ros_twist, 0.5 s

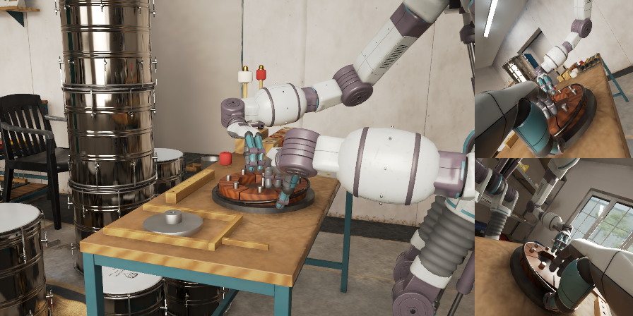R 533 2 52, -24 41 -88, -50 73 47, 47, tips 22 24 153, 34 91 155, 9 92 154. L 403 196 52, 28 -38 -88, -47 75 -47, 52, tips 21 -19 153, 34 -92 155, 9 -91 154. Camera 103 1283 390, 34 -91 -22, -94 -35 1

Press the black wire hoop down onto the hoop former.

right_twist: {linear: {x: 0.002, y: -0.001, z: 0.001}, angular: {x: 0.00, y: 0.00, z: 0.00}}
right_gripper: {position: 0.049}
right_thumb: {thumb_x: -0.001, thumb_y: 0.008, thumb_z: 0.000}
right_index: {index_x: 0.000, index_y: 0.000, index_z: 0.000}
right_middle: {middle_x: 0.000, middle_y: 0.000, middle_z: 0.000}
left_twist: {linear: {x: -0.001, y: 0.003, z: 0.000}, angular: {x: 0.00, y: 0.00, z: 0.00}}
left_gripper: {position: 0.047}
left_thumb: {thumb_x: 0.000, thumb_y: -0.010, thumb_z: 0.000}
left_index: {index_x: 0.000, index_y: 0.000, index_z: 0.000}
left_middle: {middle_x: 0.000, middle_y: 0.000, middle_z: 0.000}
